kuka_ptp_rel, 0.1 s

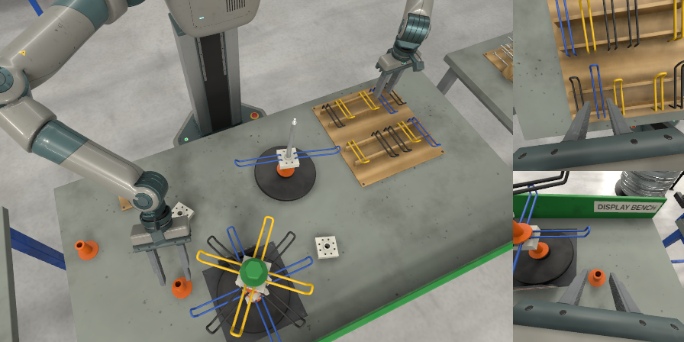R joints 97 49 -121 96 -125 50 -102, 749 -383 80, 53 -11 -84, -21 -98 0, 52. L joints 76 83 -95 122 -102 74 40, 422 476 53, 0 0 -100, 0 -100 0, 38. Torso joints 723. Base. Camera 975 -267 944, -43 20 -88, 40 92 1

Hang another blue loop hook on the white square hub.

L: PTP_REL {A1 -0.47, A2 -0.23, A3 -0.22, A4 -0.23, A5 -0.42, A6 -0.54, A7 0.13}
